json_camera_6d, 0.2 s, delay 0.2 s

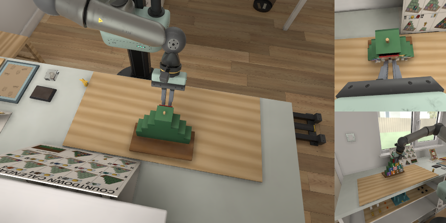R -2 -28 737, -9 81 57, -99 -14 6, 12. Base. Camera 819, 2 -46 -89
{"arm": {"position": [-0.002, -0.028, 0.737], "rotation": [-0.129, 0.561, -0.818, -0.988, -0.145, 0.056], "gripper": 0.012}, "base": [0.000, 0.000, 0.000]}

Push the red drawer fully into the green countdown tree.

{"arm": {"position": [-0.003, -0.020, 0.732], "rotation": [-0.129, 0.561, -0.818, -0.988, -0.145, 0.056], "gripper": 0.010}, "base": [0.000, 0.000, 0.000]}
